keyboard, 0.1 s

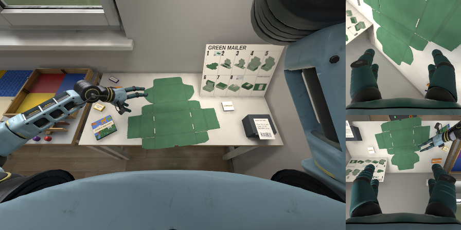R -6 118 391, 0 100 0, -100 0 0, 112, tips 19 -66 131, 19 66 131, -19 66 131, -19 -66 131. L -186 532 364, 50 78 37, -72 61 -31, 112, tips 19 66 131, 19 -66 131, -19 -66 131, -19 66 131. Base. Head 0 62. Camera 1473, 0 88 47, 100 0 0

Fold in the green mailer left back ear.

L> a3 f1 w6 i1 j3
